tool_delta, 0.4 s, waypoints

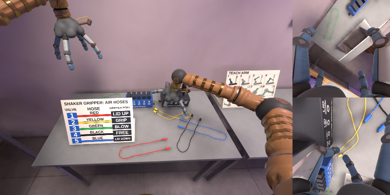R 161 665 618, -7 98 18, -61 10 -78, 19, tips 0 -20 179, 146 0 158, 0 19 179, -146 0 157. L -362 302 632, 0 100 0, 100 0 4, 195, tips 0 110 179, 110 0 179, 0 -110 179, -110 0 179. Base. Camera 779, 0 70 72, 100 0 0

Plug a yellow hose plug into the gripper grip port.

R540522589484513453499i500500500m500500500r500500501 L500500500500500500500 B500500500
